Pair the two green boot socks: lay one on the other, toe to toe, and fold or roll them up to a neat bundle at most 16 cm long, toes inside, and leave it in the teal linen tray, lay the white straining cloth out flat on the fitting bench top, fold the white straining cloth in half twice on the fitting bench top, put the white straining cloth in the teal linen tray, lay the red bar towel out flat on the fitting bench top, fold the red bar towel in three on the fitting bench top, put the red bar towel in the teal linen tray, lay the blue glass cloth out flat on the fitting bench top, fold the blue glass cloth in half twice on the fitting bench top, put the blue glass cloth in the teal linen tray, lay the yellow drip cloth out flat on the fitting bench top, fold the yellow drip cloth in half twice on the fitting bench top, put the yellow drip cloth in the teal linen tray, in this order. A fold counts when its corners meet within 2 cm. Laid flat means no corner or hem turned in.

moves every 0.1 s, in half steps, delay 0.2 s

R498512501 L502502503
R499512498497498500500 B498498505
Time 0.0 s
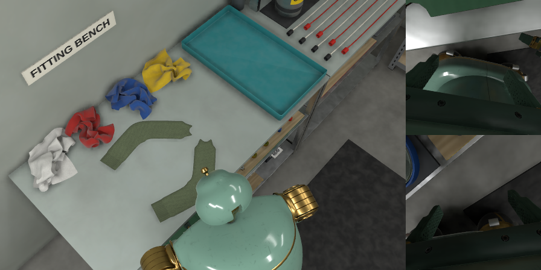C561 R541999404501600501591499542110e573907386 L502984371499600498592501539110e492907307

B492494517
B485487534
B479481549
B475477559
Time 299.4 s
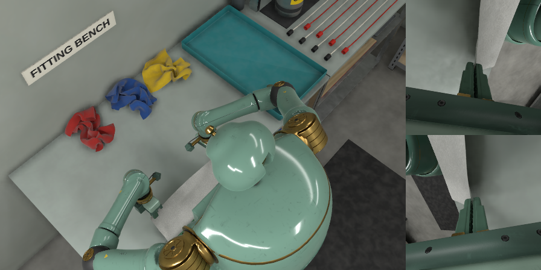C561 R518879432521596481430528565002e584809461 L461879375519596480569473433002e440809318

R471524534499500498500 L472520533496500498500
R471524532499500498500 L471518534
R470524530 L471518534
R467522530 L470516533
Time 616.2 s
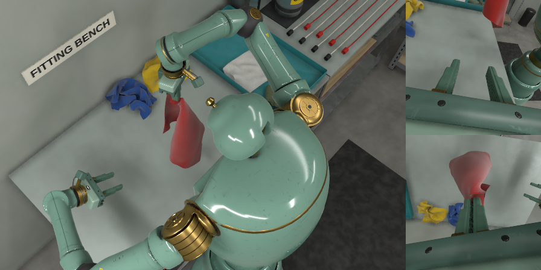C561 R486771431499600500462500407003e548734468 L433840393570545555561502421045e437799296

hold
hold
R502496493 L531486502
R502496493500498500500
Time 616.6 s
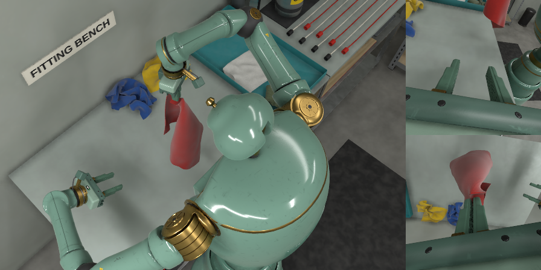C561 R486771431499600500462500407002e547734468 L433840393570545555561502421045e437799296

L531486502
hold
hold
hold
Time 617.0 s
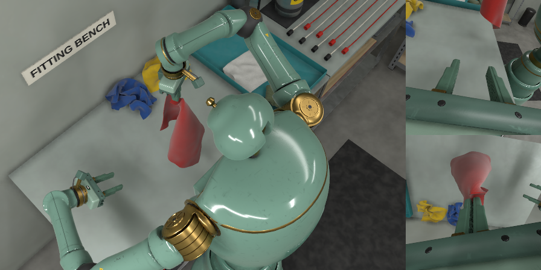C561 R486771431500600500463500407002e547733468 L433840393570545555561502421045e437798296

R500496490498484501500 L528488497506508501500
R498496484498468501500 L527490492504510502500
R497498482498462501500e464528489 L526492491504512502500
R497498482500460503500 L527490492505512504500
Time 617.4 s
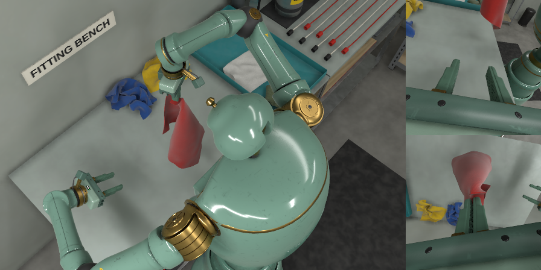C561 R486771431500600500467500406002e547734467 L433840392570545555560502420045e437798296

R497496482500460503500e467528490 L529490496505512504500
R497496482498460501500e469524488 L528490494502514503500
R498496484500462500500 L528490494
R498498484500462503500e468530491 L531490494504512502500
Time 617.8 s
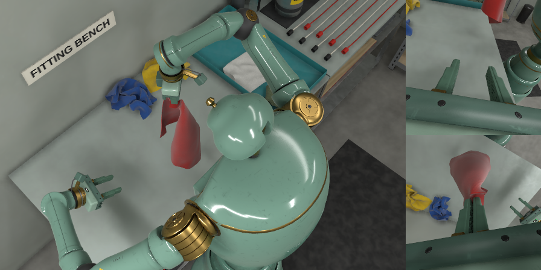C561 R485771428499600500496500400002e544734466 L432840390571547552558503419045e437798296

R498498481500460503500 L535490496504514502500
R500496483498460501500 L536490498
R500498483498462501500e470534493 L536490498506512501500
R498498484498462501500e473524490 L535490496506514501500
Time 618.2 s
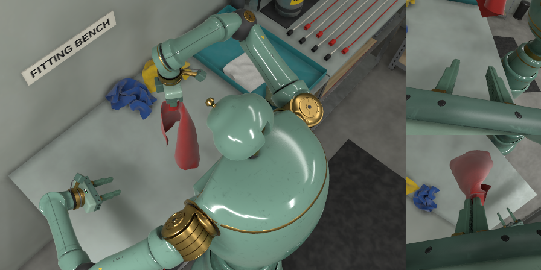C561 R484771425499600500525500403002e543734465 L432841388573548549555502416045e436798296

R498496484500460500500 L534490499506514501500
R500496483500460500500e470530490 L534490499506514501500
R498498484500462503500e471528492 L536490498506514501500
R498498484500462503500 L536490498506514501500
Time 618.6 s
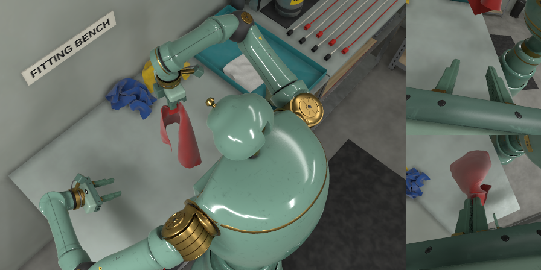C561 R483771423500600499552499414002e540734463 L433842387574548547552502415045e436798297

R500498483498460501500e474530492 L539490498507514502500
R500498483498460501500 L539492498506514501500
R498496484498462501500 L534492499506512501500
R500498483498462501500 L536492501506514501500
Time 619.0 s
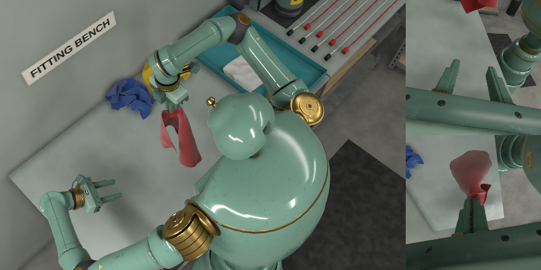C561 R482771420500600499574500433002e539734462 L434842386576548544549503413045e436798298

R501498482500462500500 L540492500506514501500
R501496482501460502500 L538492501506514501500
R500496483500460503500 L538492501506514501500
R498498484498462501500 L538492501507516500500
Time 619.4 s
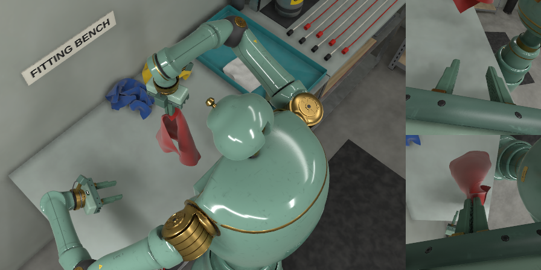C561 R481771418501600499590499457002e536736460 L434844386577548541546502411045e436799298

R499498486500464500500 L538492501
R500498487500468500500 L540490503506514501500
R500498487498476501500 L541490502
R501498492498482501500
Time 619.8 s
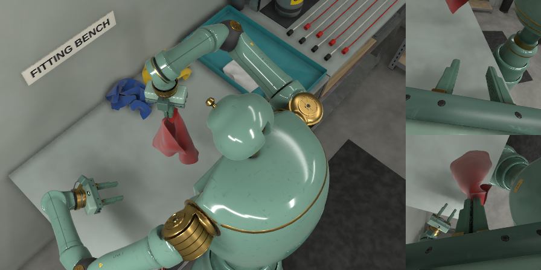C561 R480771415501600499599499485002e533739459 L435845385579548539543503410045e436799300

R502498493 L537488502
hold
hold
hold
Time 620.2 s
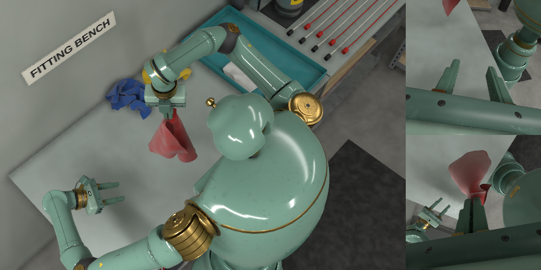C561 R480771414501600499600499498002e531740458 L436846385579548537542502409045e436800300

L535484504
hold
hold
hold
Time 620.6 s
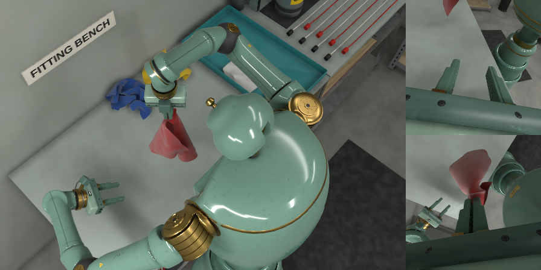C561 R480771414501600499600499498002e531740458 L436846385579548537542502409045e436800300

hold
hold
hold
hold
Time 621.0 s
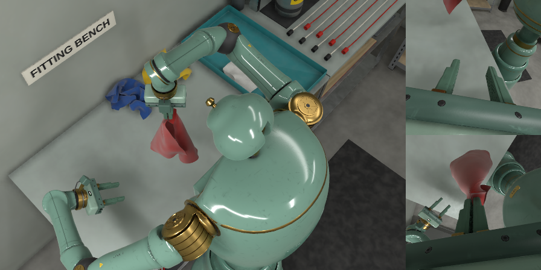C561 R480771414501600499600499498002e531740458 L436846385579548537542502409045e436800300

hold
hold
hold
hold
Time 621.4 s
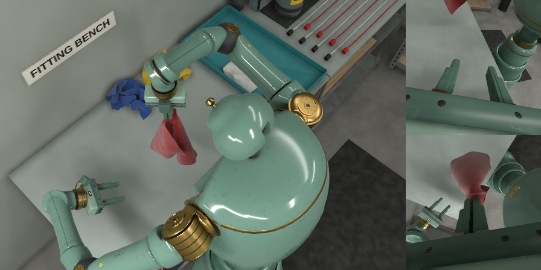C561 R480771414501600499600499498002e531740458 L436846385579548537542502409045e436800300

hold
hold
hold
hold
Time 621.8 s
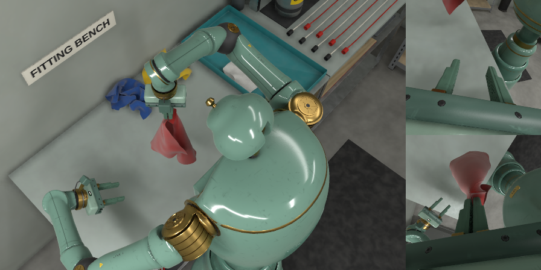C561 R480771414501600499600499498002e531740458 L436846385579548537542502409045e436800300

hold
hold
hold
hold
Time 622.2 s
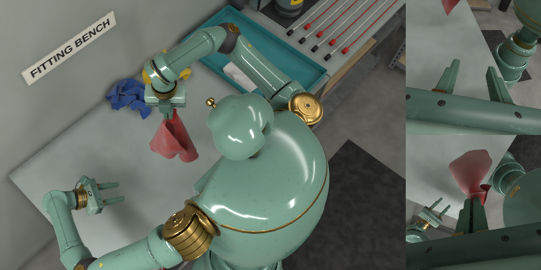C561 R480771414501600499600499498002e531740458 L436846385579548537542502409045e436800300

hold
hold
hold
hold
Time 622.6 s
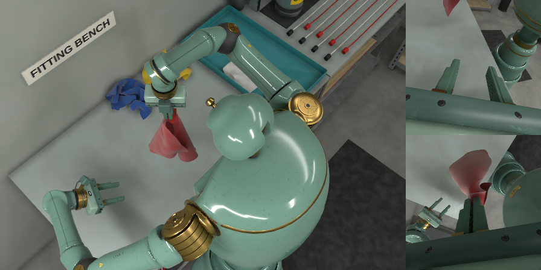C561 R480771414501600499600499498002e531740458 L436846385579548537542502409045e436800300

hold
hold
hold
hold
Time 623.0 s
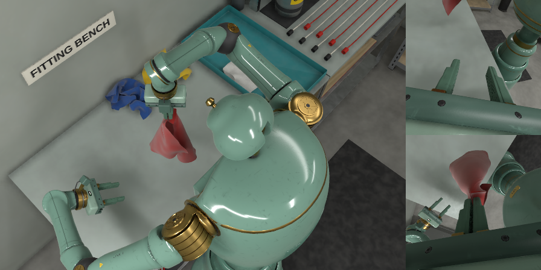C561 R480771414501600499600499498002e531740458 L436846385579548537542502409045e436800300

hold
hold
hold
hold
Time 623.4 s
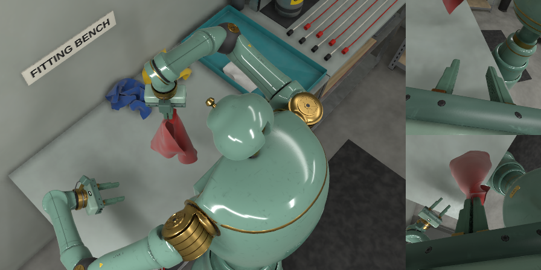C561 R480771414501600499600499498002e531740458 L436846385579548537542502409045e436800300

hold
hold
hold
hold
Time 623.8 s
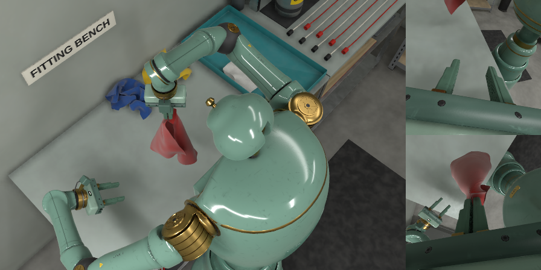C561 R480771414501600499600499498002e531740458 L436846385579548537542502409045e436800300

hold
hold
hold
hold
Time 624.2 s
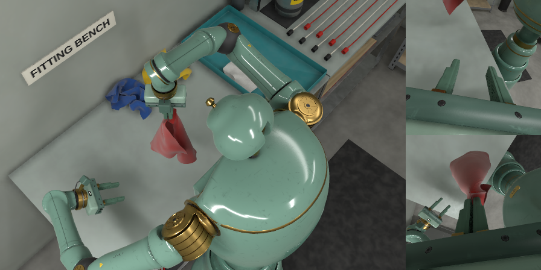C561 R480771414501600499600499498002e531740458 L436846385579548537542502409045e436800300

hold
hold
hold
hold
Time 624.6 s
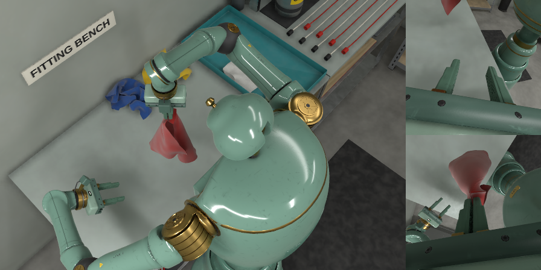C561 R480771414501600499600499498002e531740458 L436846385579548537542502409045e436800300

hold
hold
hold
hold
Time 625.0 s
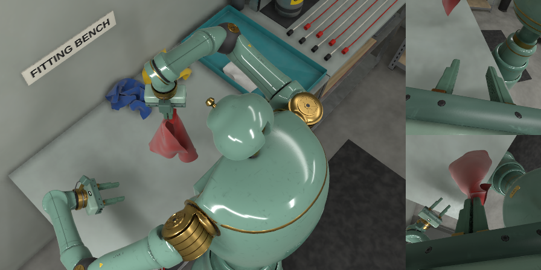C561 R480771414501600499600499498002e531740458 L436846385579548537542502409045e436800300

hold
hold
hold
hold
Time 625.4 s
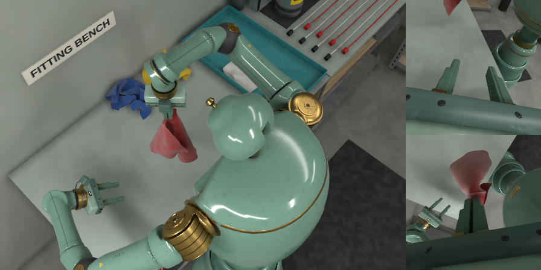C561 R480771414501600499600499498002e531740458 L436846385579548537542502409045e436800300

hold
hold
hold
hold
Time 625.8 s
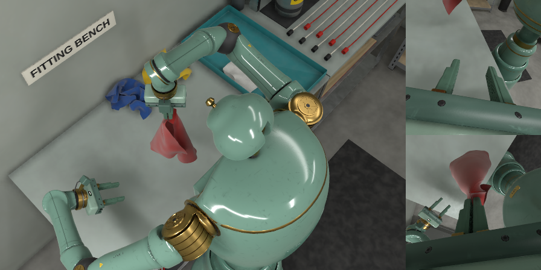C561 R480771414501600499600499498002e531740458 L436846385579548537542502409045e436800300

hold
hold
hold
hold
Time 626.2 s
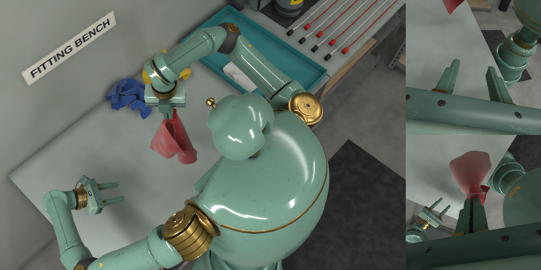C561 R480771414501600499600499498002e531740458 L436846385579548537542502409045e436800300

hold
hold
L538482511507516502500
L543478520507522502500
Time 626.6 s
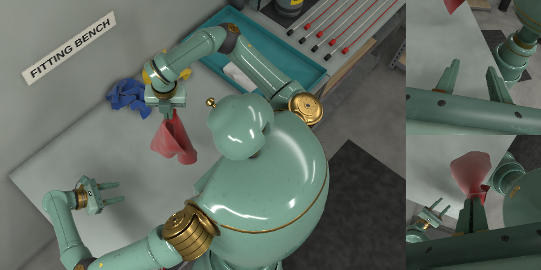C561 R480771414501600499600499498002e531740458 L436846385579548537542502409045e436800300

L550472530506528505500
L556468538508532507500
L559466545508538507500
L563464550509542508500
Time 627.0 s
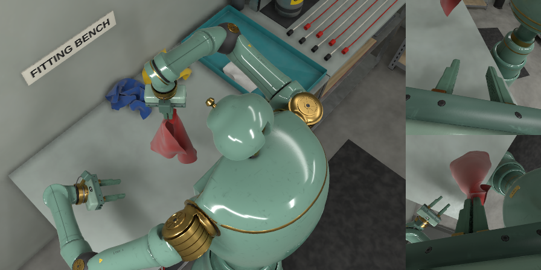C561 R480771414501600499600499498002e531740458 L437845388581549532535503406045e435800305

L567462552510544510500e511490657
L572462549510546510500
L575460543512546509500
L574458539513546510500
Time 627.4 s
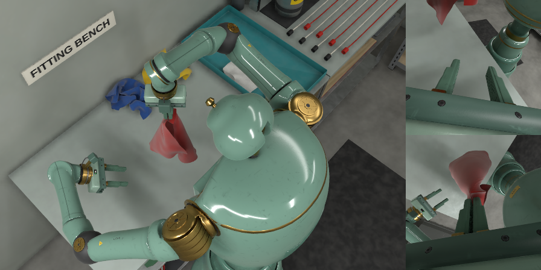C561 R480771414501600499600499498002e531740458 L440842398583553516517504402045e434799321

L572458533514542509500e533478633
L569460525516538508500
L568464514516534505500
L565464506
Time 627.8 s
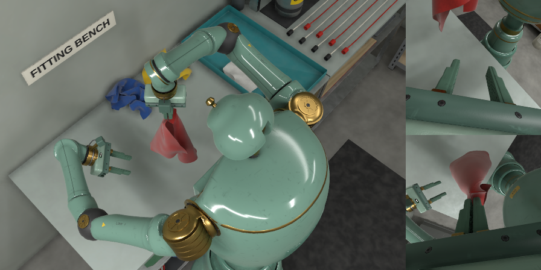C561 R480771414501600499600499498002e531740458 L443839407582557503501503400045e436796335

hold
hold
hold
hold
L568466501
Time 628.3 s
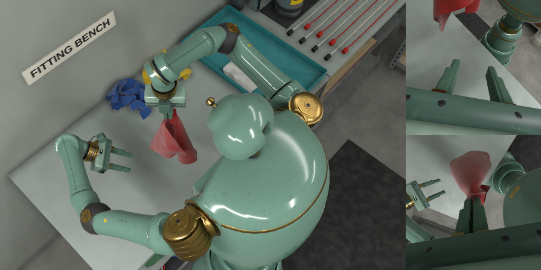C561 R480771414501600499600499498002e531740458 L443838408582557500499503400045e437796338

L570468500
hold
hold
hold
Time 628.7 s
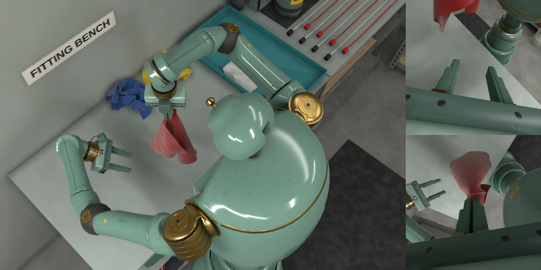C561 R480771414501600499600499498002e531740458 L444839408582557500498503400045e437796338

hold
hold
hold
hold
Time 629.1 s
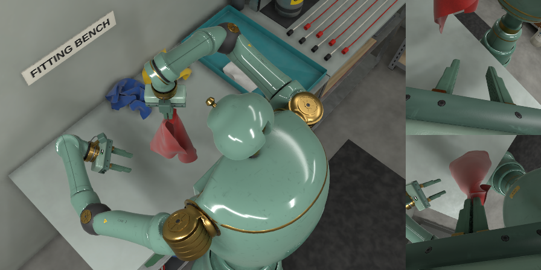C561 R480771414501600499600499498002e531740458 L444839408582557500498503400045e437796338

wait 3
L574464502517526502504
L582462506516526501500e527492575
L589462508514528499500
L594462509514528499500
L597460509516526498505
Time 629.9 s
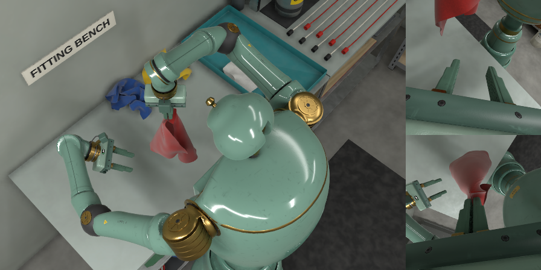C561 R480771414501600499600499498002e531740458 L446838409583556501499503400045e437797338

L602462509515526496500e532498576
L600464507514526495500
L599466505514524495500
L592464503515522496500
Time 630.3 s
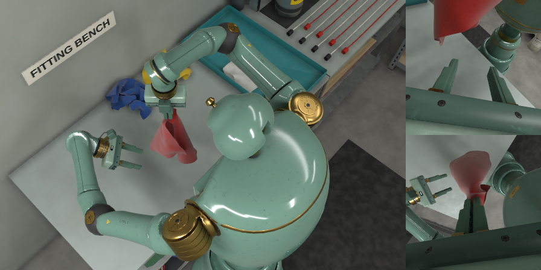C561 R480771414501600499600499498002e531740458 L454837411585553498497502400050e440801339

L591466501515522496500
L589468498514522495500
L588470497514520495500
L585474496512518496500
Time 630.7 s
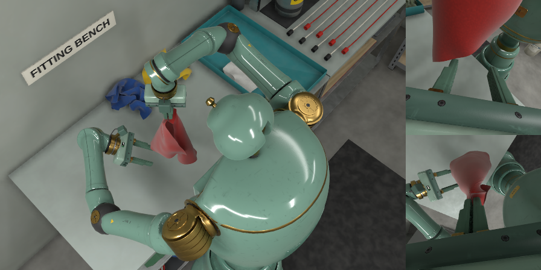C561 R480771414501600499600499498002e531740458 L464835414588548496494503400050e442804341

L584476495512516499500
L581480491511514502500
L580484487511512502500
L576490485
